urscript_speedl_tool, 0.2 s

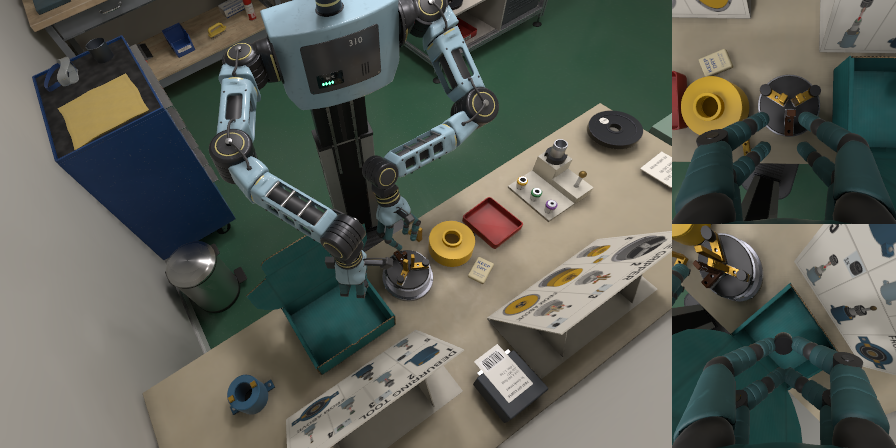R -82 887 398, 1 100 1, -10 1 -99, 13, tips 18 -15 129, 19 14 130, -19 5 126, -19 -4 127. L 38 964 556, 20 93 -30, -85 1 -53, 30, tips 19 23 131, 19 -23 131, -19 -23 131, -19 23 131. Base. Camera 1138, -12 84 54, 99 15 0

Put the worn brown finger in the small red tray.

speedl(in_tool([0.000, 0.000, 0.000, 0.00, 0.00, 0.00]), a=5) # right
rq_move(255) # right
set_thumb([0.000, 0.000, 0.000]) # right
set_index([0.000, 0.005, 0.005]) # right
set_middle([0.000, 0.005, 0.005]) # right
set_ring([0.000, -0.005, 0.001]) # right
speedl(in_tool([-0.007, 0.026, 0.022, 0.00, 0.00, 0.00]), a=5) # left
rq_move(187) # left
set_thumb([0.000, 0.000, 0.000]) # left
set_index([0.000, 0.000, 0.000]) # left
set_middle([0.000, 0.000, 0.000]) # left
set_ring([0.000, 0.000, 0.000]) # left
set_base([0.000, 0.000, 0.00])
